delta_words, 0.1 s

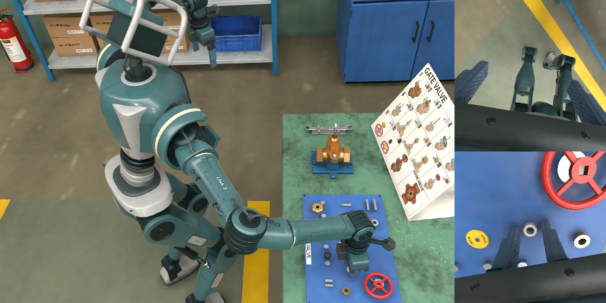R 235 1181 645, 0 100 0, 9 0 -100, 30. L -165 909 1329, 0 100 0, 53 0 -85, 110. Base. Camera 1196, -7 72 69, 100 9 0

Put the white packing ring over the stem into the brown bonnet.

R away 1 tipaway 0 close 20 B500500500
